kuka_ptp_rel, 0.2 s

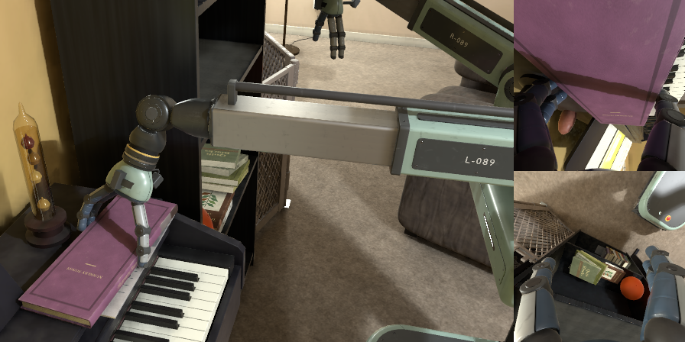R joints 36 107 169 0 -106 -155, 511 -499 488, 0 0 -100, -50 87 -1, 126, tips 0 -75 146, 12 74 147, -12 74 147. L joints 2 90 276 -24 -72 -21, 817 288 348, 29 40 -87, -90 42 -11, 126, tips 0 88 139, 12 -62 146, -12 -56 146. Torso joints 590. Camera 431 952 954, 15 -84 -53, -98 -20 4

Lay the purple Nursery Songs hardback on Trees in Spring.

L: PTP_REL {A1 0.56, A2 0.23, A3 1.5, A4 1.79, A5 -0.56, A6 -1.59}
L: GRIP(114.7)
L: SET_thumb({thumb_x 0.0, thumb_y 1.4, thumb_z 0.4})
L: SET_index({index_x 0.0, index_y 5.7, index_z 0.4})
